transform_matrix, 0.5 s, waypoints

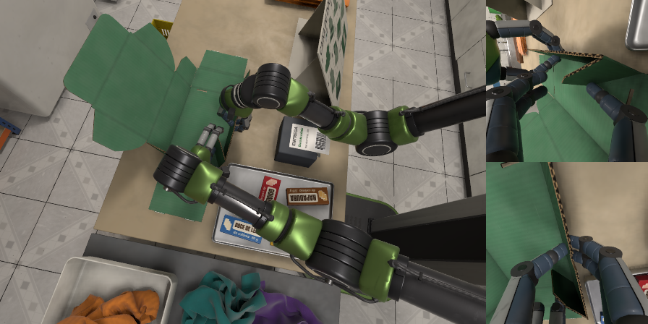R 669 -154 55, 5 -1 -100, -99 12 -5, 0, tips 0 -6 144, 12 6 146, -12 9 145. L 706 -77 72, -11 -84 -53, 7 53 -85, 54, tips 0 36 146, 12 -35 146, -12 -35 147. Base. Camera 590 201 727, 3 -34 -94, -97 -24 5
right matrix: -0.120 -0.992 0.050 0.669 -0.993 0.120 -0.008 -0.154 0.002 -0.051 -0.999 0.055; gripper: 0.000; thumb: 0.000 -0.006 0.144; index: 0.012 0.006 0.146; middle: -0.012 0.009 0.145
left matrix: -0.992 0.070 -0.107 0.706 0.128 0.526 -0.841 -0.077 -0.003 -0.848 -0.530 0.072; gripper: 0.054; thumb: 0.000 0.036 0.146; index: 0.012 -0.035 0.146; middle: -0.012 -0.035 0.147
base: 0.000 0.000 0.000

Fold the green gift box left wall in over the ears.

right matrix: -0.120 -0.992 0.045 0.669 -0.993 0.120 -0.007 -0.154 0.001 -0.046 -0.999 0.052; thumb: 0.000 0.012 0.135; index: 0.012 -0.011 0.137; middle: -0.012 -0.014 0.133
left matrix: -0.992 0.070 -0.108 0.707 0.129 0.527 -0.840 -0.078 -0.002 -0.847 -0.531 0.072; gripper: 0.052; thumb: 0.000 0.035 0.145; index: 0.012 -0.034 0.147; middle: -0.012 -0.034 0.147
